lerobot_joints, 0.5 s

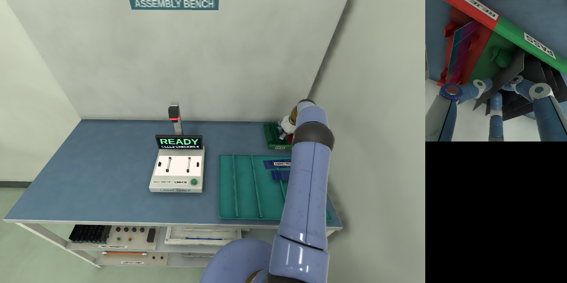R joints 18 63 -6 52 21 44 -120, 746 -213 55, 40 2 -92, 3 100 3, 14, tips 0 -15 147, 14 7 146, -13 8 147. Torso joints 571. Base. Head 0 46. Camera 21 151 737, 70 0 -72, 0 -100 0
{"j1.pos": 17.7, "j2.pos": 63.2, "j3.pos": -6.3, "j4.pos": 52.4, "j5.pos": 20.8, "j6.pos": 44.1, "j7.pos": -119.8, "grip.pos": 10, "thumb_x.pos": 0.0, "thumb_y.pos": -15.0, "thumb_z.pos": 146.8, "index_x.pos": 13.7, "index_y.pos": 6.6, "index_z.pos": 145.8, "middle_x.pos": -13.1, "middle_y.pos": 7.6, "middle_z.pos": 146.8, "t1.pos": 571.0, "forward.pos": 0.0, "left.pos": 0.0, "turn_left.pos": 0.0, "pan.pos": 0.0, "tilt.pos": 45.7}

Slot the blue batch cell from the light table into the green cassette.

{"j1.pos": 17.6, "j2.pos": 60.1, "j3.pos": -6.7, "j4.pos": 52.5, "j5.pos": 20.4, "j6.pos": 47.4, "j7.pos": -117.6, "grip.pos": 12, "thumb_x.pos": 0.0, "thumb_y.pos": -14.7, "thumb_z.pos": 146.4, "index_x.pos": 14.6, "index_y.pos": 9.5, "index_z.pos": 147.1, "middle_x.pos": -13.7, "middle_y.pos": 8.2, "middle_z.pos": 146.6, "t1.pos": 571.0, "forward.pos": 0.0, "left.pos": 0.2, "turn_left.pos": 0.0, "pan.pos": 0.0, "tilt.pos": 45.7}
